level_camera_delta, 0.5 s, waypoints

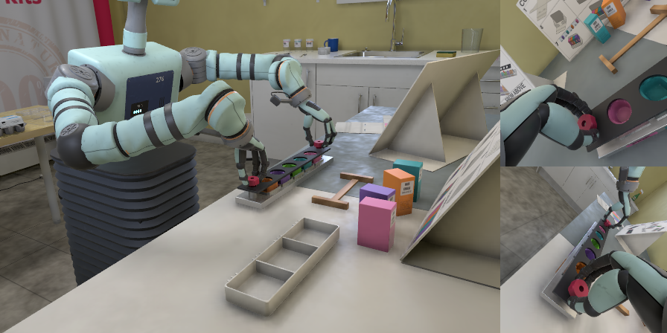R -12 327 837, -1 100 -1, 63 2 78, 23, tips 13 23 104, 20 58 105, 5 59 105. L 168 327 1089, -1 100 1, -92 -1 40, 23, tips 13 -24 104, 20 -57 105, 5 -60 105. Base. Camera 384, -2 33 94, 100 5 0

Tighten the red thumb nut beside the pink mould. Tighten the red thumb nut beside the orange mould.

R500500501499631499485t501510498i499494498m500493498 L502500502500631500484t501491498i499506499m500506499 B500500500
